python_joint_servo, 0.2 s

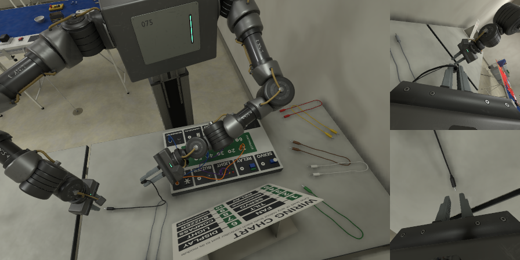R joints 88 60 -121 103 -58 -8 -113, 432 -449 64, 0 0 -100, 90 -43 0, 22. L joints 64 5 -97 87 -7 -4 -82, 470 -235 187, 7 -95 -31, -82 -24 52, 11. Torso joints 794. Base. Camera 774 -129 831, -55 15 -82, 36 93 -6
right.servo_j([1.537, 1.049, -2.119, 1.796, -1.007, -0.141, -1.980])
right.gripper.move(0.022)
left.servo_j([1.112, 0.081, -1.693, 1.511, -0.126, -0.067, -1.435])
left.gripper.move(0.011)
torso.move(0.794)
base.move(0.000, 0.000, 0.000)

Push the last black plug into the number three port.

right.servo_j([1.522, 1.041, -2.120, 1.779, -0.992, -0.142, -1.997])
left.gripper.move(0.000)
